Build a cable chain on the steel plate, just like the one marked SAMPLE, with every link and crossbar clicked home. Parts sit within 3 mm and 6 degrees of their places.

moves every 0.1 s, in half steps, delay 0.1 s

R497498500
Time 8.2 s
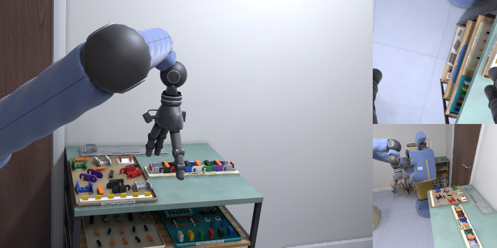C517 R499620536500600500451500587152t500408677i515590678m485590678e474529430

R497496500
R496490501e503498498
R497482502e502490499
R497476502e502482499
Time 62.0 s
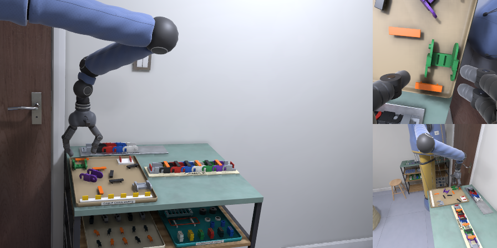C517 R408664653500600501408501460073t500452676i515547678m485547678e483532591

hold
hold
Rt500501500i500499500m500499500
R496504498t500503500i500498500m500498500
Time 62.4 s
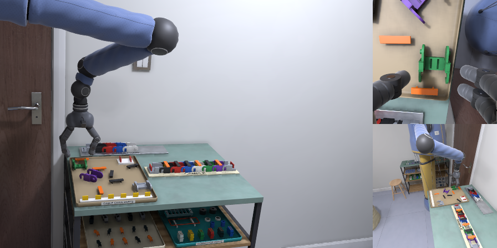C517 R407664651500600500406500465073t500452676i515547678m485547678e483532590

R498512497t500510499i500493500m500493500
R498526497t500503500i500498500m500498500
R499536498t500499500
R499534498
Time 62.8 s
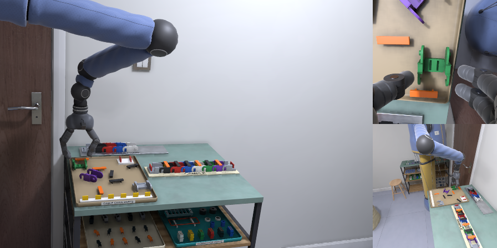C517 R407667651500600500406500465062t500458676i515543678m485543678e483534590

R497520500
R497508500
hold
hold
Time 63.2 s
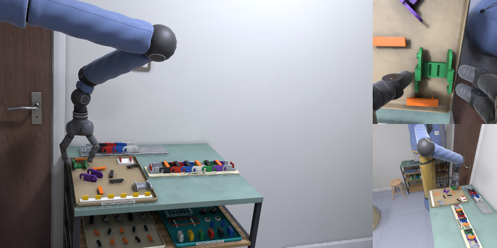C517 R407672651500600500406500465067t500455676i515544678m485544678e482538590

R497496500
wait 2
Rt500505500i500495500m500495500
hold
Rt500505500i500495500m500495500
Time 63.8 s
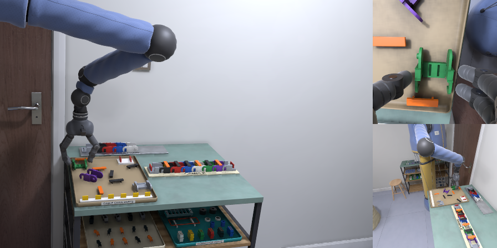C517 R407672651500600500406500465065t500456676i515543678m485543678e482538590

Rt500505500i500495500m500495500
R497498500t500505500i500495500m500495500
Rt500499500i500495500m500500501
R497494500t500502500i500498500m500498500
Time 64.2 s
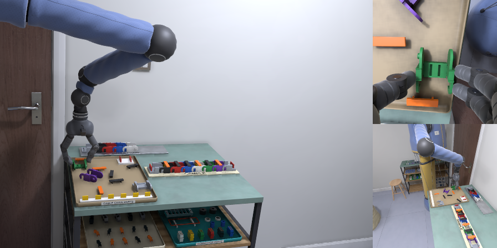C517 R407672651500600500406500465054t500461677i515538678m485538678e482538590

R499488498t500508499i500496499m500495499
R499478498t500513497i500493498m500491498
R498470501i500492498
R501458504500498500500t500513497i500490498m500490498e506470498
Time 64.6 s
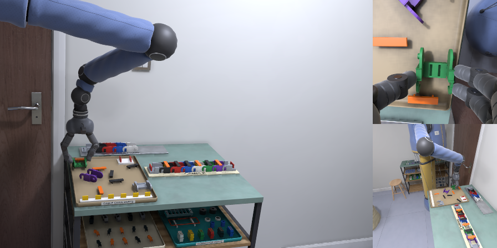C517 R407670650500600500406500465052t500462676i515537678m485537678e483536590

R504448509499494498500
R517452522500484497500
R534470542500470497500
R556490563500454497500
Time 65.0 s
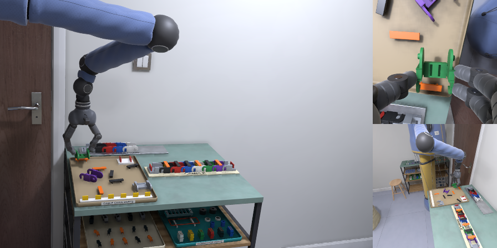C517 R410661654501600501410501457052t500463676i515537678m485537678e484530590

R573498583502440496500e496474518
R586500596504432495500e496472521
R590498602504426495500e494474525
R589496603504424495500e492480526
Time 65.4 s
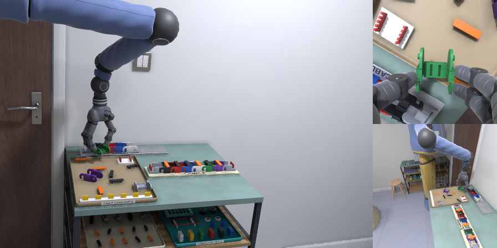C517 R427661672502600502436503423052t500463676i515537678m485537678e483524594

R587494604506424495500e490474530
R587494604508424497500
R590494605508424497500
R586496596508430497500
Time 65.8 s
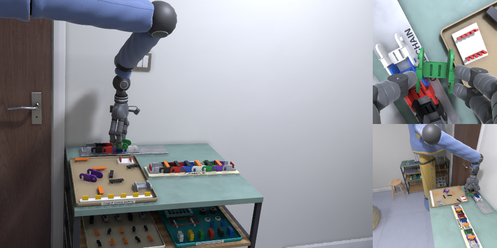C517 R446661694501600506487506401052t500463676i515537678m485537678e481519602

R575498581509440498500e484492538
R556502560506454498500
R536502540504468499500
R517502522504482499500
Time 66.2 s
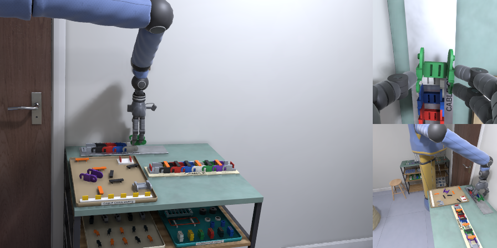C517 R461661710498600510527510404052t500463676i515537678m485537678e477516610

hold
hold
hold
hold
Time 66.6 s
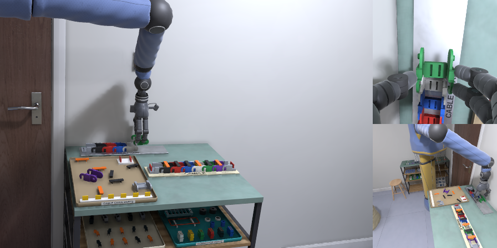C517 R462662712498599511532511406052t500463676i515537678m485537678e476516611

R496504501499500498500
R494510502
R494512502
R496510501
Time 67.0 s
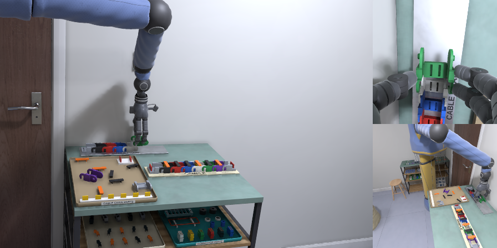C517 R462664712498599511532511406052t500463676i515537678m485537678e476517612

R496506501
R497502502499500498500
R496502505492502496500
R493504508484502495500
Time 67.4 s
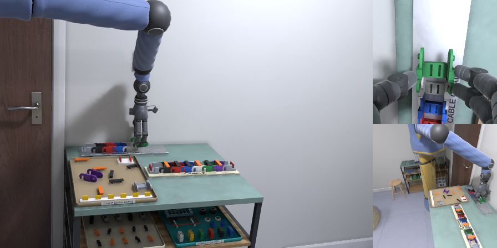C517 R462665713499600510532510406052t500463676i515537678m485537678e475519613

R493508508484500495500
R495510504489500496500
R499512498
R499514496
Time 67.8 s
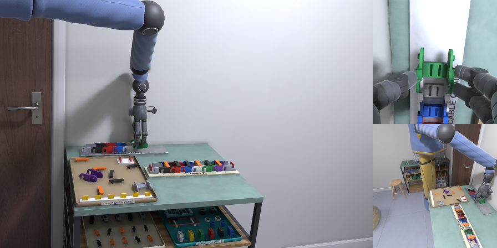C517 R461668714502600500531500405052t500463676i515537678m485537678e469520622

R499516496
R499514498
R497512500
R497508500
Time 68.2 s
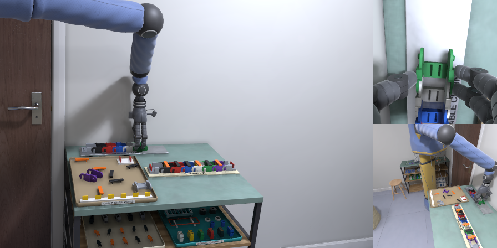C517 R462671713502600500531500405052t500463676i515537678m485537678e468522623

R496508498
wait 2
Rt500506499i500495499m500495499
Rt500501500i500500501m500500501
Rt500498500i500501500m500501500
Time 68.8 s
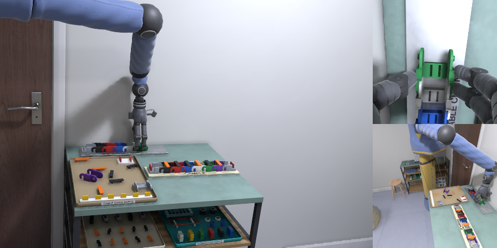C517 R462672713502600500531500405052t500462676i515537678m485537678e468523624

Rt500497500i500502500m500502500
Rt500496500i500503500m500503500
Rt500492500i500508500m500508500
Rt500492500
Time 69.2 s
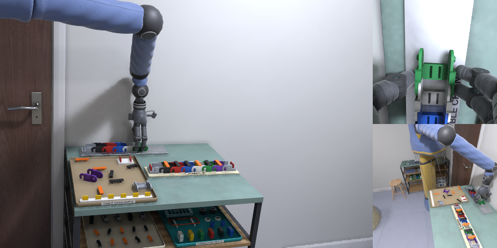C517 R462673713502600500531500405058t500459676i515540678m485540678e468523624

hold
Ri500503500
hold
R497494500i500501500m500501500
R497486500
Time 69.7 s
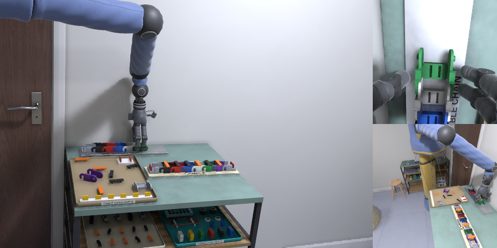C517 R462673713502600500531500405073t500451676i515547678m485546678e468523624

R497478500
R497472500
R496466491
R491460482498504501500
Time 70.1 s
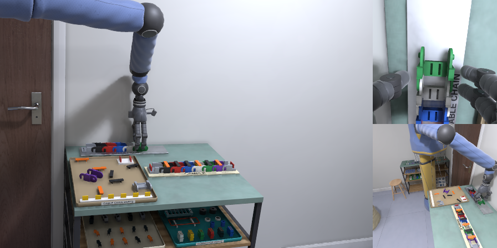C517 R461670713502600501531500405073t500451676i515547678m485547678e469521623

R482466461498508501500
R471480436500514500500e527490459
R462492411500520500500e533494445
R454496394498524501500
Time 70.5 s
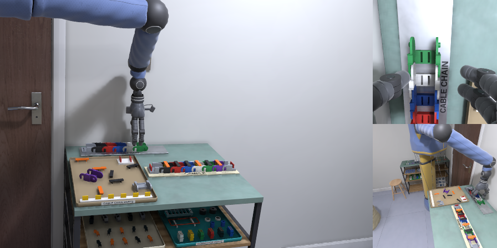C517 R458664705502600500526500403073t500451676i515547678m485547678e474517616

R449498380500526503500
R446498373500526503500
R444498371498528501500e534508416
R446500373498528501500e528510421
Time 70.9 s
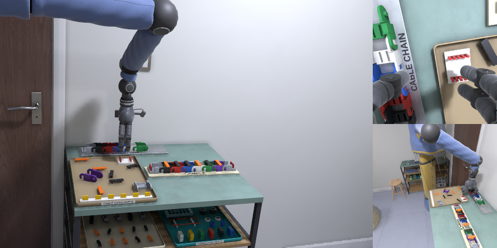C517 R449663682501600501508501400073t500451676i515547678m485547678e482517598

R447500374498526501500e527510417
R446498373500526503500e523510415
R444502374498528504500
R445502376498528501500
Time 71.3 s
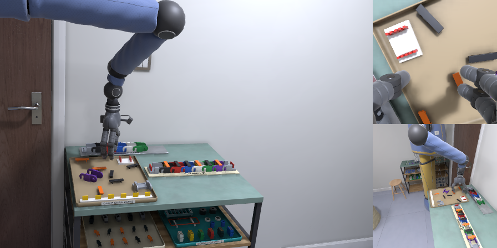C517 R438664655501600501488501401073t500451676i515547678m485547678e488518580

R450500385498524501500
R456498403498520501500e512510433
R466500425498516501500e506506452
R476502453498512501500
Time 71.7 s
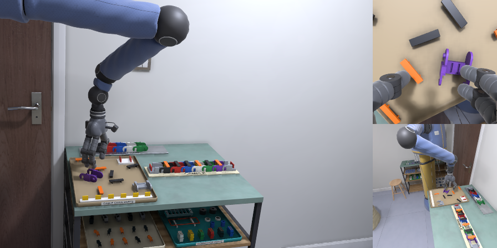C517 R428664631500600501470501405073t500451676i515547678m485547678e491521564

R486502475
R494500489
hold
hold
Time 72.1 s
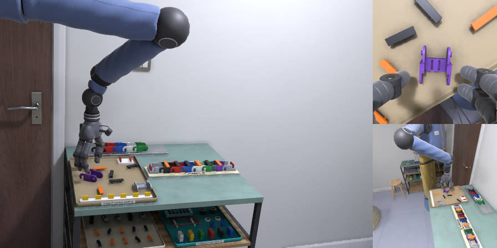C517 R425665624500600501465500406073t500451676i515547678m485547678e491522560

hold
R494504499
R493512500
R494526499
R497534500
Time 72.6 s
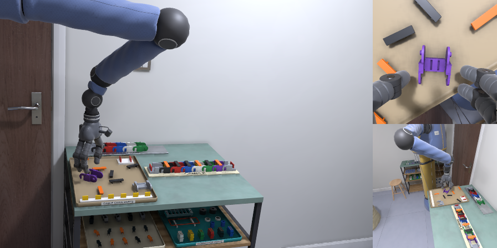C517 R424666624500600500465500406073t500451676i515547678m485547678e491523561

R499532498
R497520500
R497508500
R497500500
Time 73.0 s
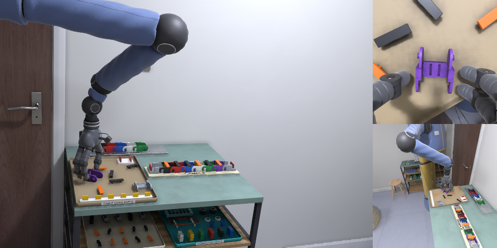C517 R424673624500600500465500406073t500451676i515547678m485547678e491527562

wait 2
Rt500505500i500495500m500495500
hold
Rt500505500i500495500m500495500
Rt500505500i500495500m500495500
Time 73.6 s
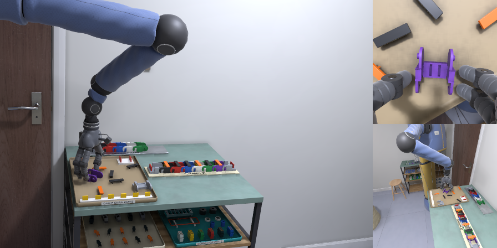C517 R424673624500600500465500406067t500455676i515544678m485544678e490528562

Rt500505500i500495500m500495500
Rt500505500i500495500m500495500
Rt500505500i500495500m500495500
Rt500500501i500495500m500499500
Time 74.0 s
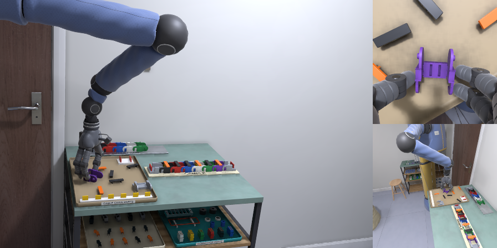C517 R424673624500600500465500406055t500460676i515538678m485538678e490528562

R497494500t500503500i500498500m500498500
R496488498t500508498i500495499m500495499
R496480498t500513497i500493498m500491498
R497474500i500492498e504482492
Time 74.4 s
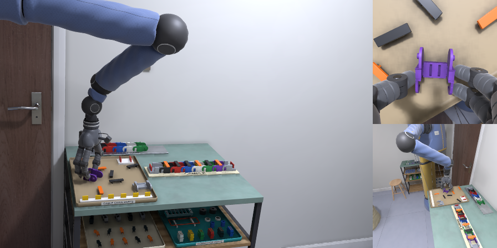C517 R424672624500600500465500406053t500462677i515537678m485537678e491527562

R498462504t500513497i500490498m500490498e502476496
R500450507500498500500e504470489
R507452520500496500500
R518470537500492500500
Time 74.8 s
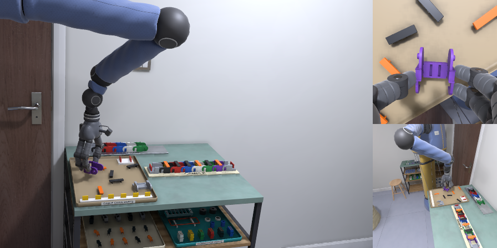C517 R425664625500600501466501406052t500462676i515537678m485537678e491522561

R534486565502486499500
R548494589503480498500e495486539
R556496606503478498500e493486550
R559498616503476498500e492488556
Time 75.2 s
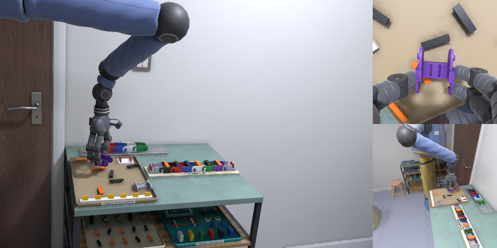C517 R433661640500600502477502403052t500462676i515537678m485537678e491519566

R559498616505474496500e488494560
R557492618505474496500e488496557
R557490615506476498500e485492559
R559494614506476498500
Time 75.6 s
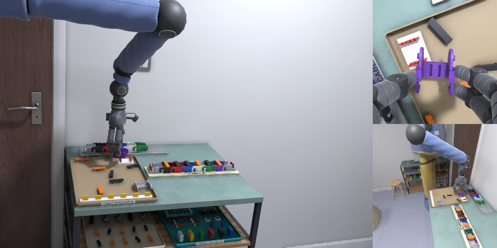C517 R446661665500600504495504400052t500462676i515537678m485537678e488517579

R560494615506476498500
R562498614506474498500
R563496615506474498500e473500571
R562494614506476498500e470502576
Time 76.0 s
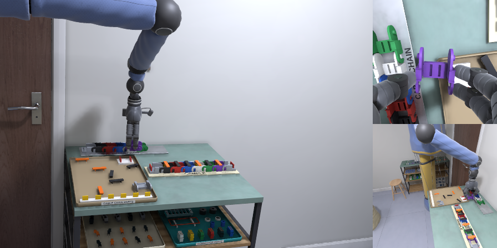C517 R459661689499600507513507401052t500462676i515537678m485537678e484516593

R557492608506478498500e468504570
R549498591506480498500e469510561
R537502568504486499500
R523508543504492499500
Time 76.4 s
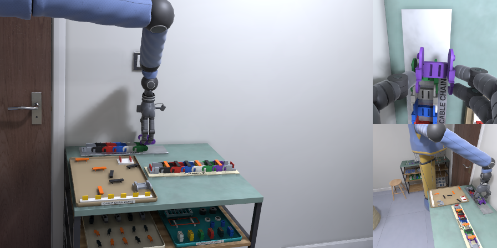C517 R471661711498600510529510405052t500462676i515537678m485537678e478516608

R511504524503496498500
R503500508502498499500
hold
R496496498502500499500
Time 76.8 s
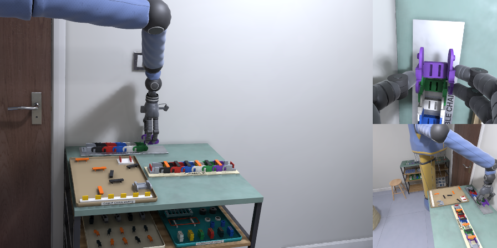C517 R474662716498599511531511406052t500462676i515537678m485537678e475517613

hold
hold
R496504501
R493512500
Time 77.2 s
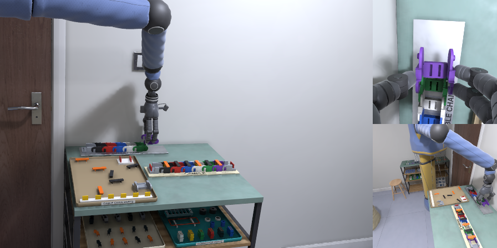C517 R474662716498599511532511406052t500462676i515537678m485537678e475517613

R493514500498500501500
R496512501
R495506504
R495502504499500498500
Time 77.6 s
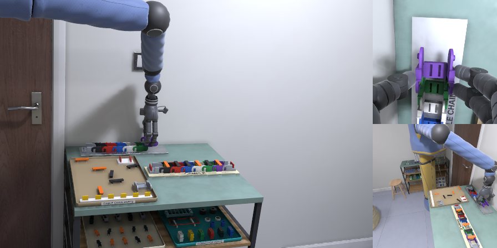C517 R473666716497599510531511406052t500462676i515537678m485537678e474520614

R495500506492500496500
R496504505485500494500
R495506506485500494500
R497510502489502496500
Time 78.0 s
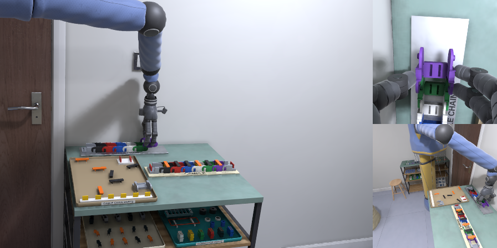C517 R473667717500600504532504405052t500462676i515537678m485537678e471520620

R497512500
R496516498499500498500
R496516498
R494516499
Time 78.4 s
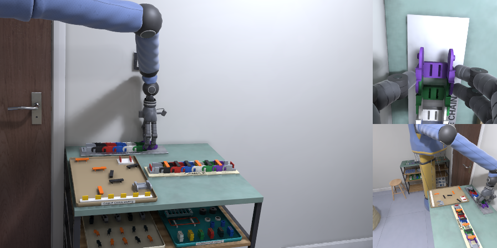C517 R473671717501600500531500405052t500462676i515537678m485537678e467523625

R496514501
R497510500
R496510498
hold
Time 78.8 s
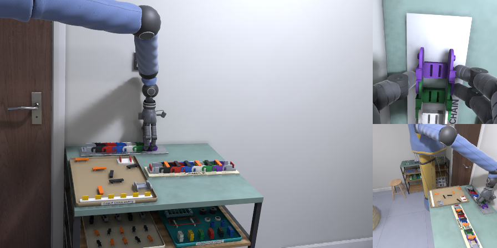C517 R473672717501600500531500405052t500463676i515537678m485537678e466524626

hold
Rt500506499i500495499m500495499
Rt500499500i500499500m500499500
Rt500498500i500501500m500501500
Rt500497500i500502500m500502500
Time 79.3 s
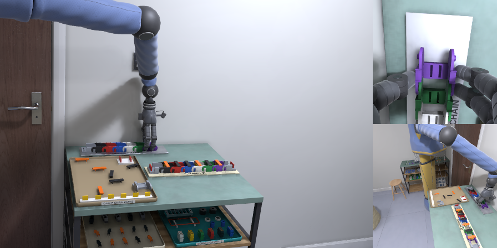C517 R473674717501600500531500405054t500461676i515538678m485538678e466525626

R498498497500500500500t500497500i500504500m500504500
Rt500492500i500508500m500508500
Rt500492500
R497494500
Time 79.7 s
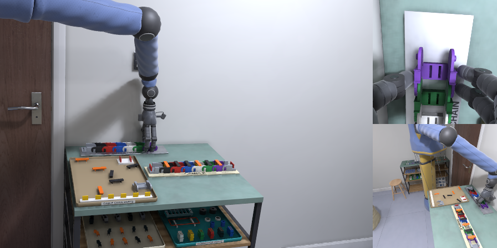C517 R472674717501600500531500405066t500456676i515544678m485544678e466525626

hold
hold
R497494500
R497486500
R497476500
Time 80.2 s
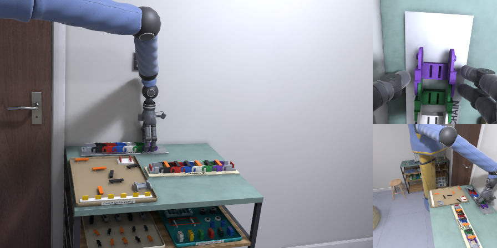C517 R472674717501600500531500405072t500452676i515547678m485547678e466525626

R496470498
R497464492500502500500
R498460484500506500500
R499464466500514500500
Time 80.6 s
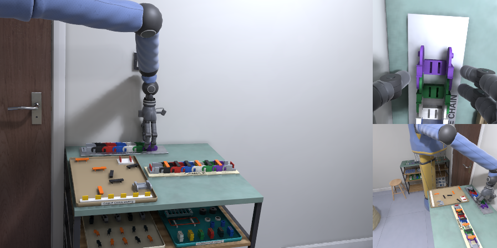C517 R472669717501600500531500405072t500452676i515547678m485547678e468521624

R501478439500524500500
R502490410498534501500
R505496385498544501500e550504407
R506498370498550501500e552504390
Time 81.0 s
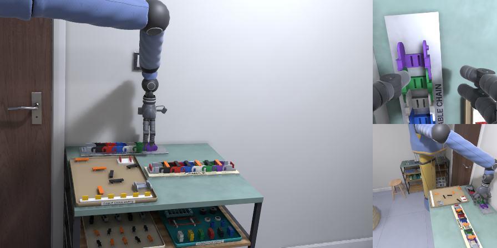C517 R473664705501600500515500401072t500452676i515547678m485547678e475518612

R504500364500552503500e550508384
R504498366500552503500e543510382
R504496371498554501500e534508383
R505498368498554501500e529510380
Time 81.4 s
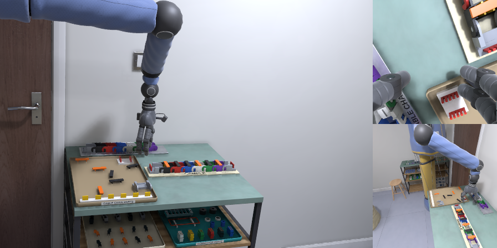C517 R474664678501600500478500402072t500452676i515547678m485547678e486518587

R505500365498552501500e524510373
R506500362498552501500e519510370
R505496365500554500500e513500372
R502498368500554503500
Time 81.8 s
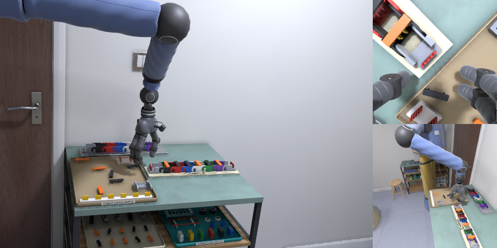C517 R476664650501600500442500418072t500452676i515547678m485547678e492519559

R502496370500552503500
R502496378498548501500
R503498395500540500500
R502496423500530500500
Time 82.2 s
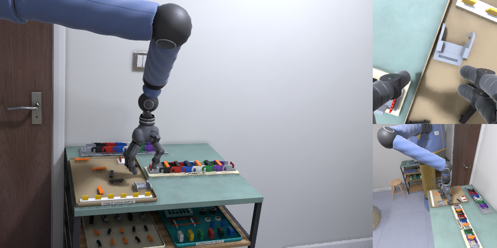C517 R477664622500600500416500446072t500452676i515547678m485547678e492520532

R501496452498520501500e494492459
R496498475498512501500e498492484
R498498491e498502494
Re499506498
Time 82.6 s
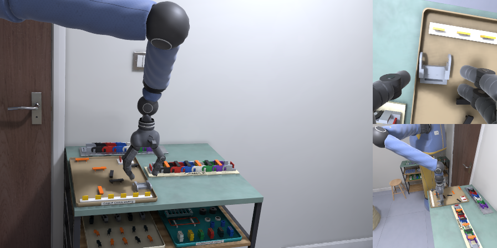C517 R477664611500600501408500461072t500452676i515547678m485547678e490518520

hold
hold
hold
hold
